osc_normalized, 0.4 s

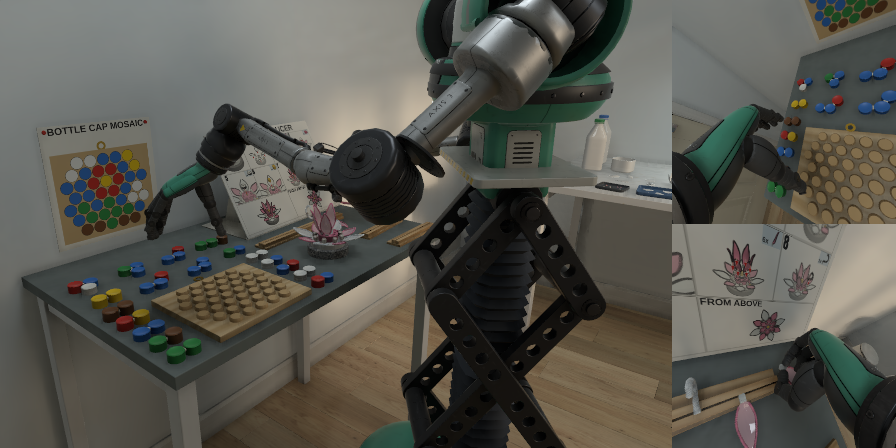R 278 -580 44, 11 7 -99, 19 -98 -5, 0, tips 17 35 106, 19 55 108, 7 44 65, -10 41 59, -21 41 53. L 549 14 166, 0 0 -100, -100 0 0, 96, tips 15 12 123, 21 -106 124, 4 -106 125, -13 -107 122, -28 -104 102. Base. Camera 279 882 476, 0 -95 -32, -100 0 1

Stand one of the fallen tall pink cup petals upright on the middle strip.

[-0.009, 0.042, -0.001, 0.076, -0.107, -0.740, 1.00, 0.000, 0.000, 0.000, 0.000, 0.000, 0.000, 0.000, 0.000, 0.000, 0.000, 0.000, 0.000, 0.000, 0.000, 0.000, 0.000, 0.000, 0.000, 0.000, 0.000, 0.000, -1.00, 0.000, 0.000, 0.000, 0.000, 0.000, 0.000, 0.000, 0.000, 0.000, 0.000, 0.000, 0.000, 0.000, 0.000, 0.000, 0.000, 0.000, 0.000]
